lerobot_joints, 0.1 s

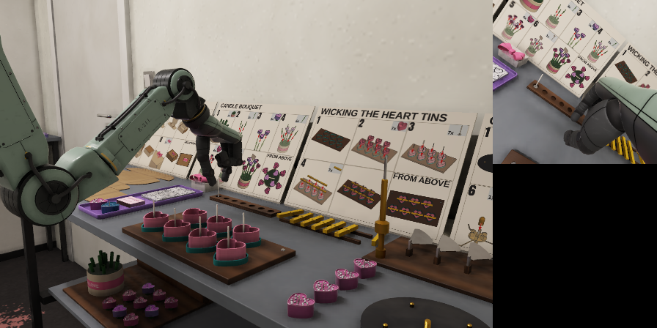R joints -4 13 115 -3 -88 3, 638 46 103, 6 0 -100, 100 0 6, 9, tips 19 36 148, 21 77 150, 8 53 89, -13 49 80. Torso joints 670. Base. Camera -26 -736 329, 68 71 -19, 72 -70 0
{"j1.pos": -3.7, "j2.pos": 13.1, "j3.pos": 114.6, "j4.pos": -2.6, "j5.pos": -87.5, "j6.pos": 2.8, "grip.pos": 8, "thumb_x.pos": 19.2, "thumb_y.pos": 36.1, "thumb_z.pos": 148.4, "index_x.pos": 20.6, "index_y.pos": 76.7, "index_z.pos": 149.7, "middle_x.pos": 8.3, "middle_y.pos": 52.6, "middle_z.pos": 89.4, "ring_x.pos": -13.2, "ring_y.pos": 48.6, "ring_z.pos": 79.5, "t1.pos": 669.9, "forward.pos": 0.0, "left.pos": 0.0, "turn_left.pos": 0.0}

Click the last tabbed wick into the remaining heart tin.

{"j1.pos": -7.2, "j2.pos": 16.0, "j3.pos": 110.1, "j4.pos": -4.7, "j5.pos": -85.6, "j6.pos": 5.7, "grip.pos": 8, "thumb_x.pos": 19.4, "thumb_y.pos": 35.8, "thumb_z.pos": 148.5, "index_x.pos": 20.6, "index_y.pos": 76.7, "index_z.pos": 149.7, "middle_x.pos": 7.4, "middle_y.pos": 52.2, "middle_z.pos": 88.8, "ring_x.pos": -13.2, "ring_y.pos": 48.8, "ring_z.pos": 79.5, "t1.pos": 669.9, "forward.pos": -0.1, "left.pos": 0.0, "turn_left.pos": 0.0}
